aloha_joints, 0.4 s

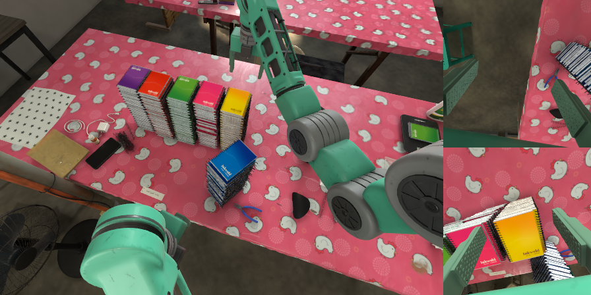R joints 43 6 66 43 114 154 -25, 397 -601 1087, 0 0 -100, -99 -12 0, 93. L joints -37 -35 90 63 105 165 142, 331 -10 1091, 0 0 -100, 0 -100 0, 104. Torso joints 399. Base. Camera 228 -56 1602, 20 -41 -89, -90 -44 0
[-0.642, -0.602, 1.567, 1.102, 1.831, 2.880, 2.472, 1.00, 0.745, 0.104, 1.146, 0.755, 1.997, 2.688, -0.434, 0.90, 0.399, 0.000, 0.000, 0.000]

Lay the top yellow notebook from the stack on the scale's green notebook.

[-0.643, -0.603, 1.569, 1.098, 1.828, 2.880, 2.471, 1.00, 0.746, 0.102, 1.145, 0.761, 2.001, 2.687, -0.432, 0.90, 0.399, 0.006, 0.009, 0.024]
